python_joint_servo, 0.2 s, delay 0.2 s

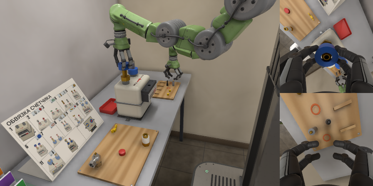R joints 37 26 -7 73 143 112 126, 455 -481 745, 0 0 -100, 94 -34 0, 33, tips 18 -25 130, 18 24 131, -18 24 130, -18 -24 131. L joints -21 35 49 24 128 138 -71, 613 -11 1011, 0 0 -100, 77 -64 0, 40, tips 19 28 146, 18 -28 146, -18 -28 145, -18 29 146. Torso joints 738. Base. Camera 147 891 1370, 35 -81 -46, -93 -36 -7
right.servo_j([0.646, 0.446, -0.119, 1.275, 2.503, 1.950, 2.207])
right.gripper.move(0.033)
right.move_thumb(0.018, -0.025, 0.130)
right.move_index(0.018, 0.024, 0.131)
right.move_middle(-0.018, 0.024, 0.130)
right.move_ring(-0.018, -0.024, 0.131)
left.servo_j([-0.374, 0.607, 0.855, 0.425, 2.226, 2.406, -1.233])
left.gripper.move(0.040)
left.move_thumb(0.019, 0.028, 0.146)
left.move_index(0.018, -0.028, 0.146)
left.move_middle(-0.018, -0.028, 0.145)
left.move_ring(-0.018, 0.029, 0.146)
torso.move(0.738)
base.move(0.000, 0.000, 0.000)

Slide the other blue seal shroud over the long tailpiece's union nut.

right.move_index(0.018, 0.024, 0.130)
right.move_middle(-0.018, 0.025, 0.130)
right.move_ring(-0.018, -0.024, 0.130)
left.servo_j([-0.378, 0.609, 0.843, 0.426, 2.224, 2.396, -1.225])
left.gripper.move(0.025)
left.move_thumb(0.018, 0.005, 0.138)
left.move_index(0.021, 0.005, 0.132)
left.move_middle(-0.015, 0.005, 0.132)
left.move_ring(-0.015, -0.004, 0.134)
